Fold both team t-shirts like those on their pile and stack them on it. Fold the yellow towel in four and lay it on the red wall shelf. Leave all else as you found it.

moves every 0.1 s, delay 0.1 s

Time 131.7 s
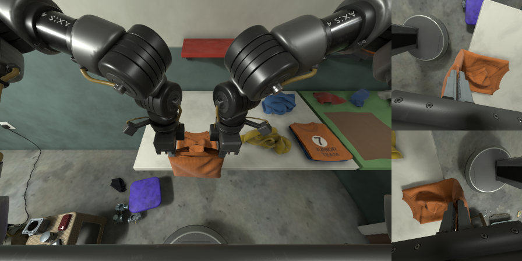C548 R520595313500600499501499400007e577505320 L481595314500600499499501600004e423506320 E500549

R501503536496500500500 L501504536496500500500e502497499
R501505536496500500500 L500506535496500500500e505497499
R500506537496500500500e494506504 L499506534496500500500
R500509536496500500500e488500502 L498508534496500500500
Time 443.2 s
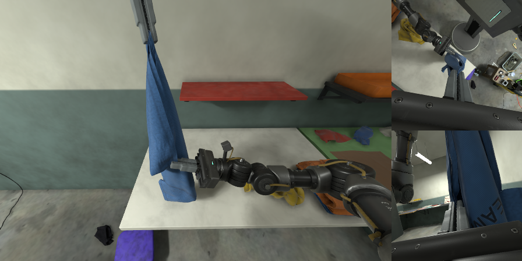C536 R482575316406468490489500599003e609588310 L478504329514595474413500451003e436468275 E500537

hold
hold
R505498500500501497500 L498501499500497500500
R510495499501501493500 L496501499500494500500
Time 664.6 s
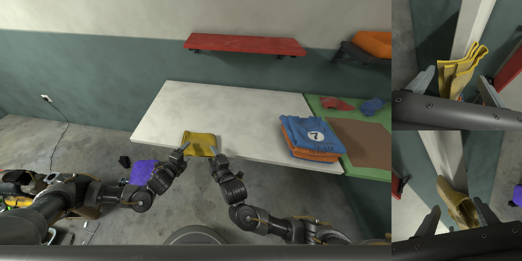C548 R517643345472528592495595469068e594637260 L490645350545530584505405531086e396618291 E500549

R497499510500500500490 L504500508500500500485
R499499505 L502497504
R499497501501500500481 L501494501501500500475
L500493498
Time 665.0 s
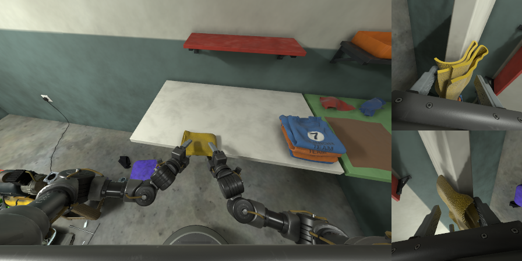C548 R516643349472528592495595469064e593636263 L492645353545530584505405531071e398616294 E500549

R500496500502500500488 L500494498501501500485
L500496498501500500500
R500497501502500500487 L500497499502500500484
R500499500502500500500 L500498498502500499500
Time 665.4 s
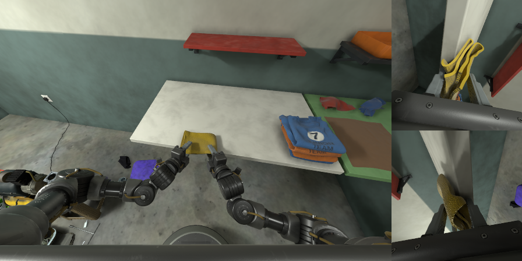C548 R515643348472527592495595470040e593636263 L492643353545529584506405530043e397616294 E500549

R500498500503501500490 L499498499503500499484
R499500499503501500490 L499500498
R499499500503500500490e499500501 L499502498502500500492
R499501500502500500490e501499503 L500503498501500500492
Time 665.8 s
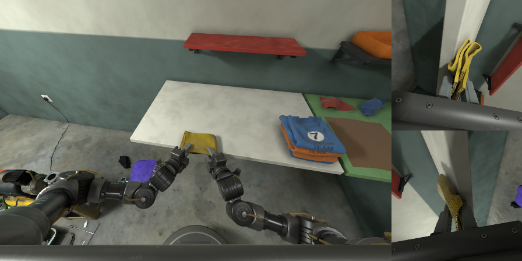C548 R515643347472526593495596472019e592637262 L492642352545526585505404527016e398617293 E500549

R500503500501500499493e501500502 L500504499501500500494
R500503500500500499493 L500502500500500500494
R500503500500500499494 L500501500500500500494
R500502501500500500494
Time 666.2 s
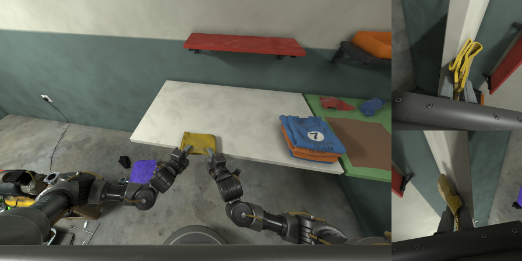C548 R515643347472524593495596474012e592637262 L492643352545525585505404526012e398618292 E500549

R500501501500500500494
hold
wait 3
L499500499500500500504
L499501499500500500515
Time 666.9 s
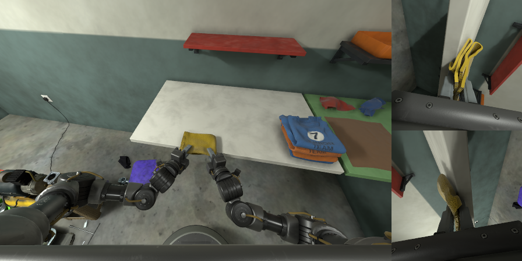C548 R515643347472524593495596474012e592637262 L492643352545525585505404526012e398618292 E500549

L498501498501500500503
L498501498501500500511
L498501497502500499500
L499500497502500499510
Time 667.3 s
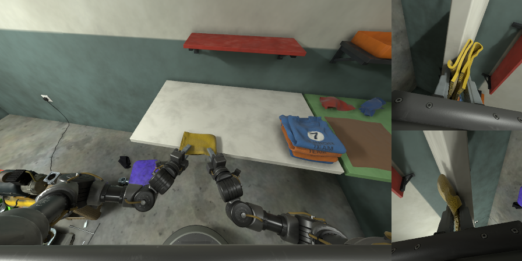C548 R515643347472524593495596474012e592637262 L491643351545525586505403525018e398619292 E500549

L498501496
L498500496502500500510
L498502496502500500500
L498503496502500500505
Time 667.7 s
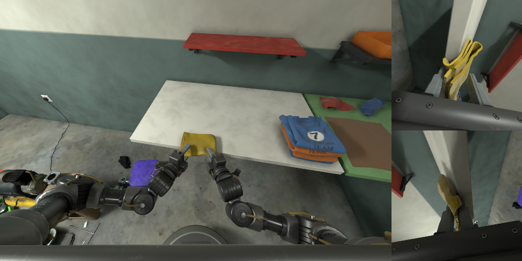C548 R515643347472524593495596474012e592637262 L491643349546523586504403523045e397620290 E500549

L498503497502500499500
L498502498
L499501499
hold
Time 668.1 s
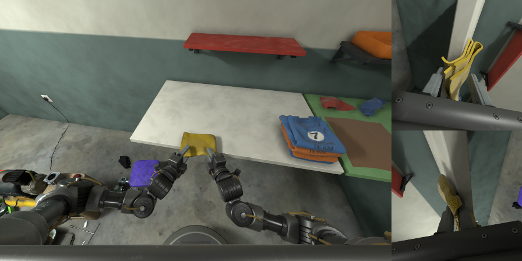C548 R515643347472524593495596474012e592637262 L490644348546520587503402521050e397621288 E500549

hold
L499501498501500500503
L497502496502500500512
L496503493503500500500
L496504493505500499509
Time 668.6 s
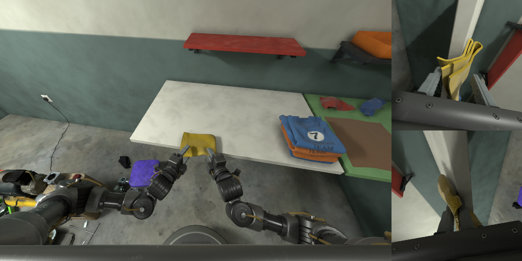C548 R515643347472524593495596474012e592637262 L490645347546519587503402519062e397621287 E500549

L497505495505500499500e502504495
L498506497505500499510
L500505500504500499500
L501505500504500500504
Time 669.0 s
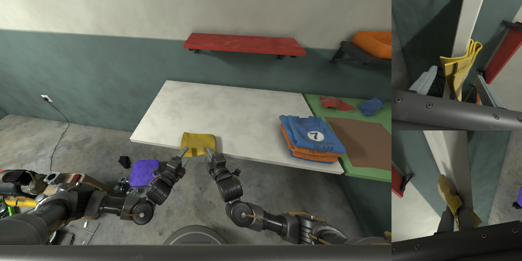C548 R515643347472524593495596474012e592637262 L488646345546513588502401513082e397623285 E500549

L502503501503500500500
L501503501502500500500
L501502500
L500501500
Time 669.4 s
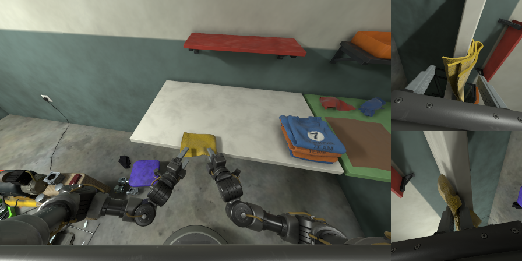C548 R515643347472524593495596474012e592637262 L489648345546509588502400509086e399624284 E500549

hold
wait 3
R500501501501500500506 L500500500501500500505
R501502501502500499514 L500501500501500499506
R501502500503500499511 L501501501502500499500
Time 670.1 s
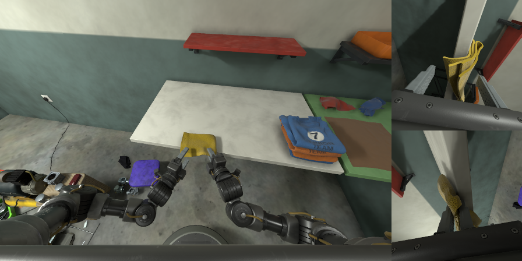C548 R515643347472523593495597475012e592637262 L489648345546508588502400508086e399625284 E500549

R501502500503500499526 L501501502502500499507
R501503500504500499500 L502500502502500500500
R501503500504500499537 L502500502502500500500
R500502499505500499500 L502500503502500500500
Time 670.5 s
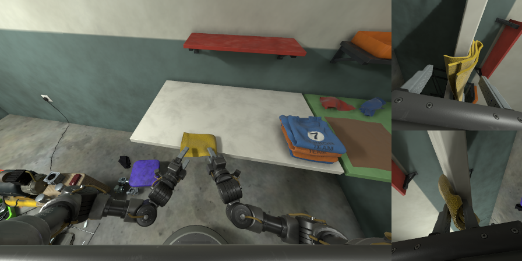C548 R515644347472520594496598478023e593637261 L489648345546506589501400506095e400625283 E500549

R499502499505500499530 L503500503502500500503
R499503499506500499500 L503500504502500500500
R500504499507500499516 L503500506502500500500
R500505499507500499500 L503501508
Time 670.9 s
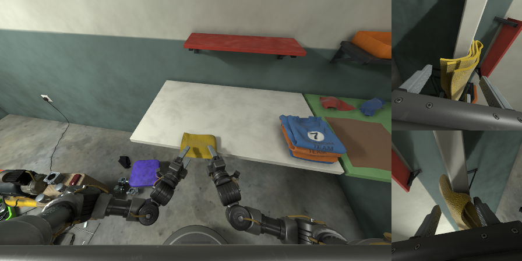C548 R515645347473512595497599486074e592637260 L490648347546503589501400503098e401626283 E500549

R499506498507500498507 L504500510501500499500
R499505499506500499500 L504500509
R500503499504500499500 L503499507501500500505
hold
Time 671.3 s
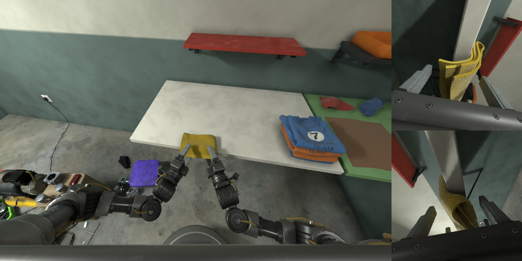C548 R515647346473504596499600495088e591638258 L492649350546501589500400502098e403626285 E500549

hold
L500500500500500500497
hold
hold
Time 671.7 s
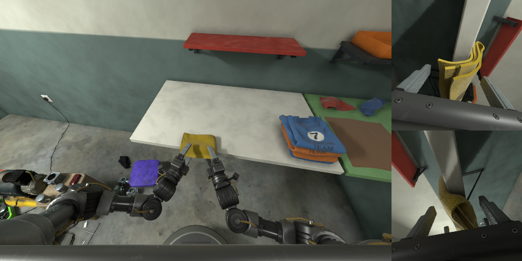C548 R515647346473504596500600496088e591638258 L492649351546501589501400501103e403626285 E500549

hold
hold
hold
hold
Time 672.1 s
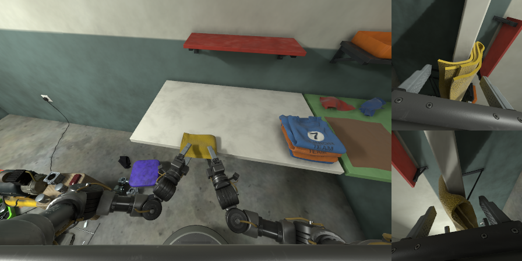C548 R515647346473504596500600496088e591638258 L492649351546501589501400501100e403626285 E500549

hold
R500500501501500500500 L501499502
R501500503 L503499505
R501500505501500500500 L504499509
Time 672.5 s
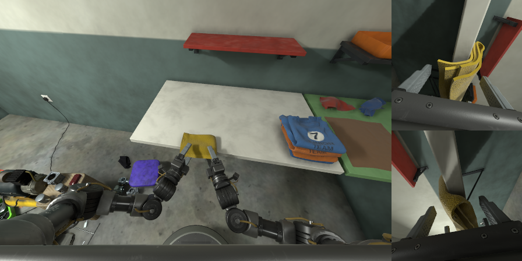C548 R515647347473503596500600496088e591638258 L492648351546501589501400501100e404626285 E500549

R501500506502500500500 L505499511
R501500507 L506499512501500500500
R501500507502500500500 L506499511
R501500506 L505499509e507498507
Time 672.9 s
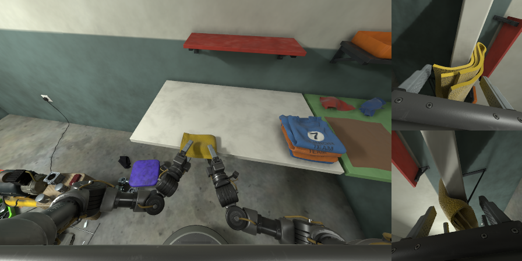C548 R515647349473501596500600498088e591638260 L494648355546500589501400500100e406625287 E500549

R500500504501500499500 L503499506e505498506
R499498502 L502498503
R500497501 L501497501
R500494500 L500494500
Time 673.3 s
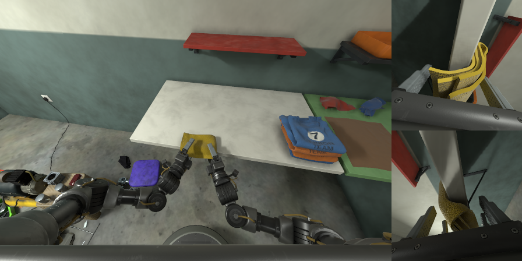C548 R515647350473500596500600500088e590638261 L496648358546500589500400500100e407624289 E500549

R500493500 L500493499
R500493500 L499492499
R500495499 L499492498
R500496498 L498493496
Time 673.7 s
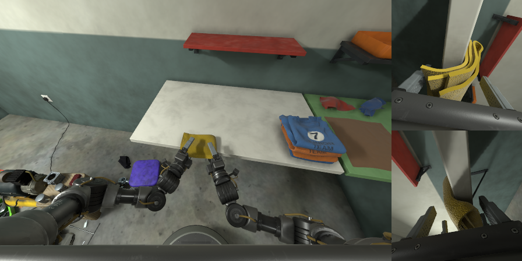C548 R515645350473501596500600500088e591638261 L496645357546500589501400500100e407624290 E500549

R499497496 L499495494
R499498495 L498496493
R499498495 L498496492
R500498496 L497497492
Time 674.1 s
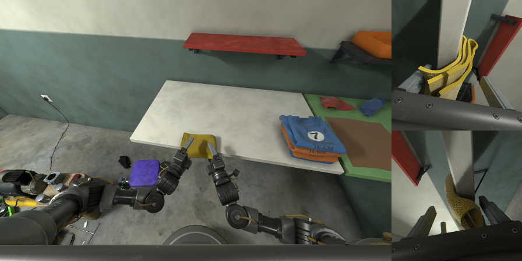C548 R515643349473501596501600500088e591638260 L495643355546501589501400500100e405624289 E500549

R500498496 L497497492
R500499496 L497497493
R499499495 L497497493
R499498495 L497496494
